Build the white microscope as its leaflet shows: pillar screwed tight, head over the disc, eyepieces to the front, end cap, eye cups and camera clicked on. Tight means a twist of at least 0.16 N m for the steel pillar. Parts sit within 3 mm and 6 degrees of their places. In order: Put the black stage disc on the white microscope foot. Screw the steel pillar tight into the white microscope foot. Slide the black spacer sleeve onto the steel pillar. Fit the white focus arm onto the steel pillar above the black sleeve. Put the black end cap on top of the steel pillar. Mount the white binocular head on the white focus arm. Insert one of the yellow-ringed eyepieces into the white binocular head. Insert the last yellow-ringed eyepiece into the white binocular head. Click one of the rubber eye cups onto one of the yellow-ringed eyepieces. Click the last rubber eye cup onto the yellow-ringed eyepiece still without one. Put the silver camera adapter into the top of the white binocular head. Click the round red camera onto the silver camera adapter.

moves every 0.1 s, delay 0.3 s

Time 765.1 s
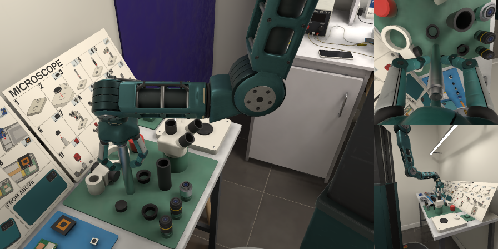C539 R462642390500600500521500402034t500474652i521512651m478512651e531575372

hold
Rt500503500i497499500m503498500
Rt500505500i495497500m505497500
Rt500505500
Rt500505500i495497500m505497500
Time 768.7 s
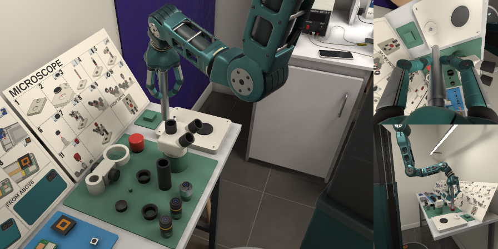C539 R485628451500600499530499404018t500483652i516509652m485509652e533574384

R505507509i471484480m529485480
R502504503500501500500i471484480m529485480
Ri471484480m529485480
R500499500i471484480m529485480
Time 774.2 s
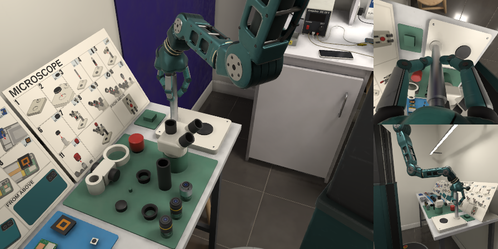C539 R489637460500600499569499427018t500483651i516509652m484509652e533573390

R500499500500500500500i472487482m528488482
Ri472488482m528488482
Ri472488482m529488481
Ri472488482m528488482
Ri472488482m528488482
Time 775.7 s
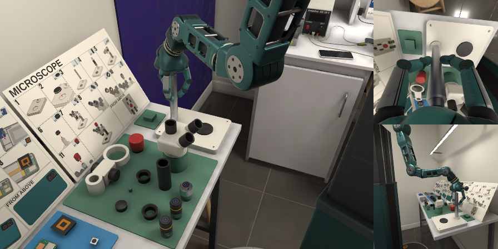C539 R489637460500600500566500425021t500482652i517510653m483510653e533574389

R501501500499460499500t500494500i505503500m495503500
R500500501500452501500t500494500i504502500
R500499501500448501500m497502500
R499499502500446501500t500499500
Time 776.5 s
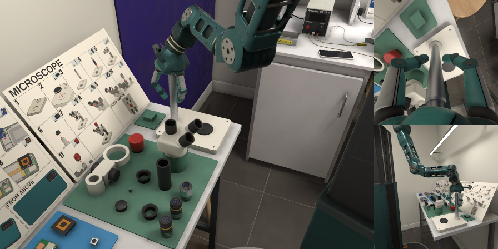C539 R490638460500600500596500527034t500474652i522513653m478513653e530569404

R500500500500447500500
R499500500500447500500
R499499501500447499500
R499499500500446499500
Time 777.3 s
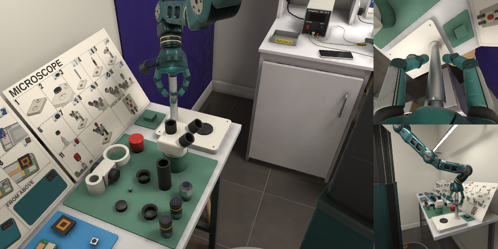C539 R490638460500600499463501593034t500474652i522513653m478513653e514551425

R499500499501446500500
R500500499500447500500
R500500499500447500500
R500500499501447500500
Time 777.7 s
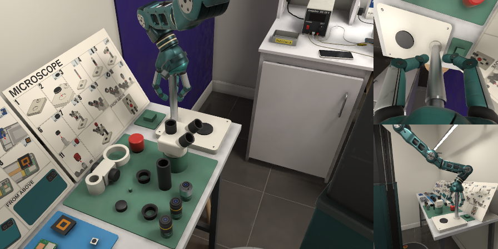C539 R489637460500600499408500538034t500474652i522513653m478513653e509554419

R500501499501447500500
R500500499501447500500
R500500500500447500500
R500500500500446500500
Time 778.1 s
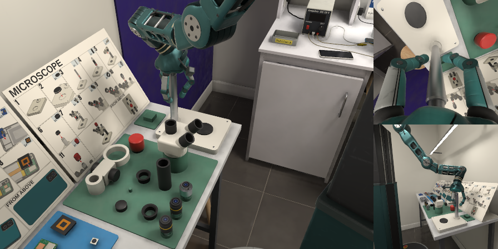C539 R489637460500600499404500471034t500474652i522513653m478513653e514563406

R500500500500447501500
R501501499500447501500
R501501499501447501500
R500500500501450501500
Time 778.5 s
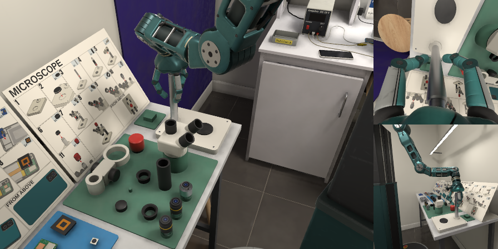C539 R489637460501600498454499411034t500474652i522513653m478513653e523570395

R500500500500453501500
R500500501500467501500
R500500501501486501500
hold
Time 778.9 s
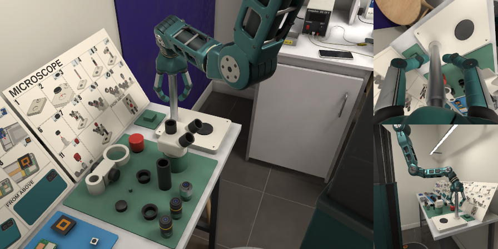C539 R489637459501600499527499404034t500474652i522513653m478513653e531573389

hold
hold
hold
hold
R501500499499500500500
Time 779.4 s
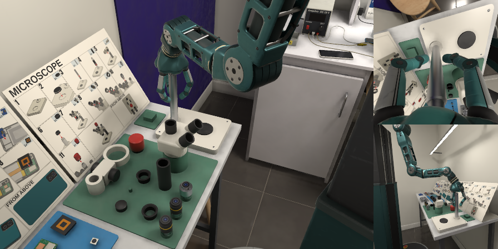C539 R489637460500600500539500408034t500474652i522513653m478513653e532574388

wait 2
Ri498499500m501499500
Rt500504501i495497500m505497500
R500500500500501500500
Rt500505500i495497500m505497500
R500500500500503500500t500506500i495497500m505497500
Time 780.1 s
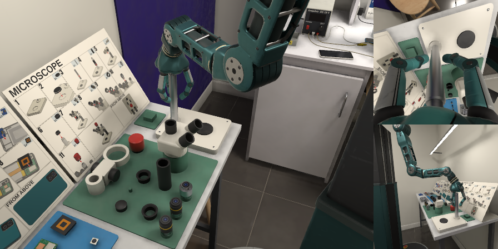C539 R490637459500600499539499408033t500475652i521512653m478513653e532574388

R500500500500506500500t500506500i495497500m505497500
R500500500500512500500t500502499i498499499m502499499
R500501500500520500500t500509495i488493493m512493493
R500501499500534500500t500517491i478488486m522488486
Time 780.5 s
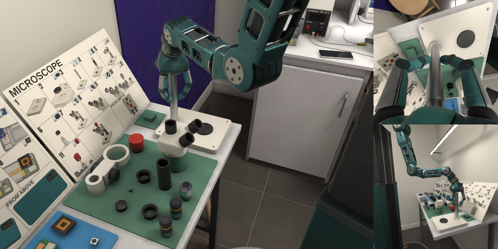C539 R490637460500600499535499406022t500480653i516509653m483510653e532574389

R500501499500546499500t500522488i473485481m527484481
R500500500500552499500
R500500500500555499500m526485482
R500500500500556500500i475486483
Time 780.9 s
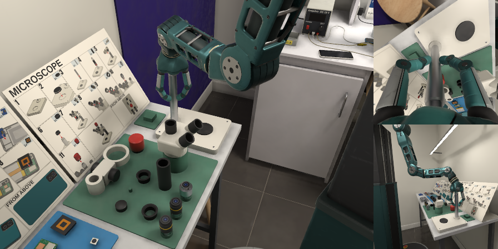C539 R490638459500600499497499400019t500481653i514508652m484509652e528572391

R500500500500555500500
R500500500500555499500
R500500500499556499500
R500500501499556500500
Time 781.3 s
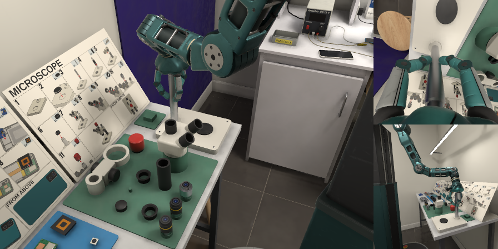C539 R489638459499600500419499441018t500481652i514508652m484509652e518567400

R500500500499555500500
R501500500500555499500
R501500500499555499500
R501500500499555500500
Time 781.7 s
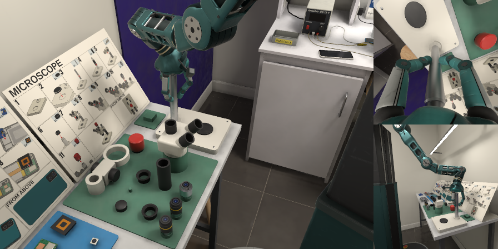C539 R489638459500600500400500509018t500482652i514508652m485509652e510558414

R501500500500555500500
R501500500500556500500
R501500500500556500500
R501500499500555500500
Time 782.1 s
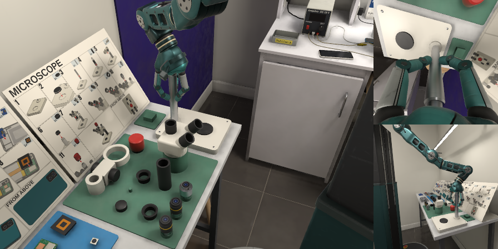C539 R489638460501600500447501585018t500482652i514508652m484509652e511550424

R501500499500555501500
R501500499501556501500
R501500499501556500500
R501500499501556500500
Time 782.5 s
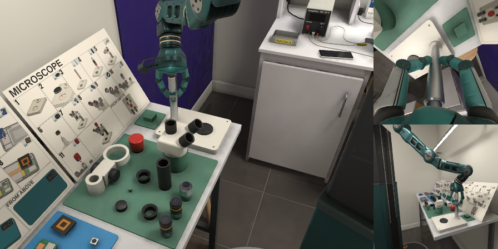C539 R489638460501600499516501599018t500482652i514508652m484509652e520557421

R501500499501556501500
R501500498501556501500
R501500498501556500500
R500500498501555500500
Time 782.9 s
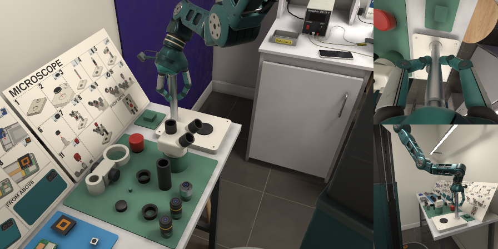C539 R490638460501600499583500555018t500482652i514508652m485509652e529566408

R500500498502555500500
R500500498502553499500
R500500499501550499500
R500500499502536500500
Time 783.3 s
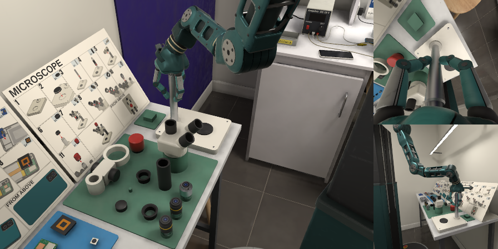C539 R490638460501600498597499477018t500482652i514508652m485509652e533572395

R500499499502517501500
hold
hold
R499500499501499499500t500515493i481490489m519489489
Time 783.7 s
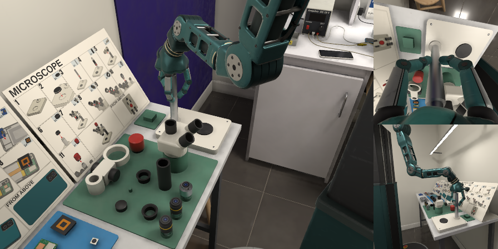C539 R490638460500600499566499425018t500482652i514508652m485509652e533574389

Rt500504498i494497497m506496497
R500500499t500499500i501500500m499500500
R500500499501496500500t500499500m499501500
R500500499501480500500t500498500i501500500m499501500
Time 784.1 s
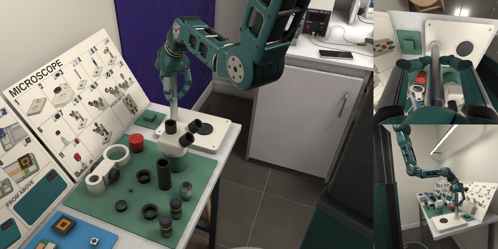C539 R490638460500600499565499424019t500482652i515508652m484509652e533573389

R500500500501462500500t500498500i501501500m498501500
R500500501500452500500t500496500i505503500m495503500
R500499502500449500500t500495499i506503499
R500499502500447501500t500497500
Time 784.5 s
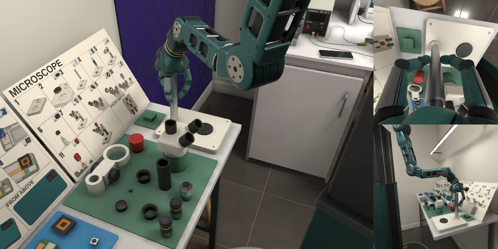C539 R490638459501600499584499446025t500478653i517510653m483510652e534573391

R500500502500446501500i502501500
R499500501500446501500t500501500
R499499501500447500500t500501500
R500499501500446500500
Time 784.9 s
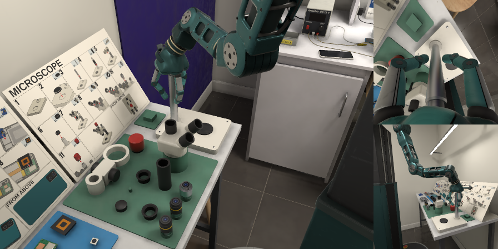C539 R490638459501600499599500511035t500474652i522513652m479512652e531569403

R500500500499446500500
R500500500499447500500
R499499501500447500500
R499499500500446499500
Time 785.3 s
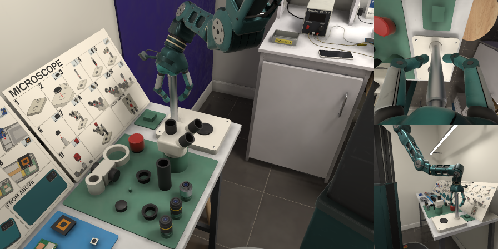C539 R490638459500600500562500579034t500475652i522513652m478513652e524561416

R500499500500446499500
R500500500500446500500
R499500499500447500500
R499500499500447500500
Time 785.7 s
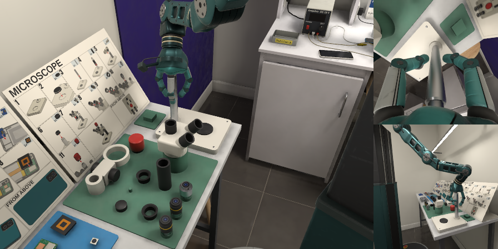C539 R490638459500600499487501599034t500475652i522513652m478513652e514551425

R500500499500446500500
R500500499500446500500
R499500500501447500500
R500500500501447500500
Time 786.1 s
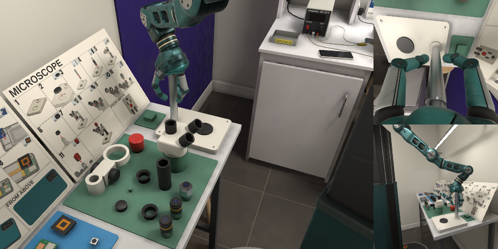C539 R490638460500600499420500560034t500475652i522513652m478513652e509553420

R500500499501446500500
R500500499500446500500
R501500499500447500500
R501500499500447501500
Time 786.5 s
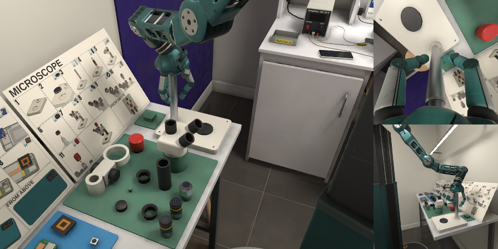C539 R489638460500600499403500475034t500475652i522513652m478513652e514563407

R500501499501446501500
R500501500501447501500
R500500500500447501500
R500500500500449501500
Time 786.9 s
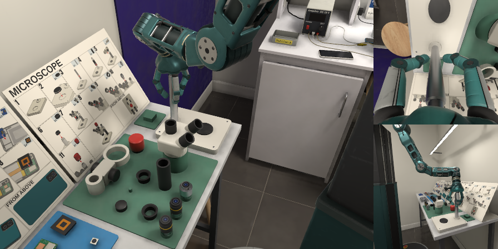C539 R490638459500600498442499419034t500475652i522513652m478513652e523570395

R501500500501451501500
R501500501501462501500
R500500501501480501500
R500500500
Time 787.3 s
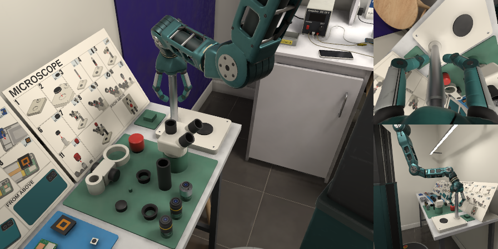C539 R489638459501600499515499401034t500475652i522513652m478513652e531573389

hold
hold
Rt500505500i496498500m504498500
R500500500499501500500
